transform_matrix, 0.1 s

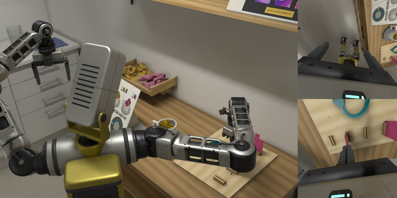R 154 -573 147, 0 0 -100, 51 -86 0, 2. L 383 127 460, 0 0 -100, 0 -100 0, 110. Base. Camera -844 -74 1026, 85 -13 -50, -18 -98 -6
right matrix: 0.860 0.510 0.002 0.154 0.510 -0.860 0.002 -0.573 0.002 -0.001 -1.000 0.147; gripper: 0.002
left matrix: 1.000 0.002 0.000 0.383 0.002 -1.000 0.000 0.127 0.000 0.000 -1.000 0.460; gripper: 0.110
base: 0.000 0.000 0.000

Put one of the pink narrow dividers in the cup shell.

right matrix: 0.857 0.515 0.002 0.174 0.515 -0.857 0.002 -0.554 0.003 -0.001 -1.000 0.177; gripper: 0.000
left matrix: 1.000 0.002 0.001 0.383 0.002 -1.000 0.000 0.127 0.001 0.000 -1.000 0.462
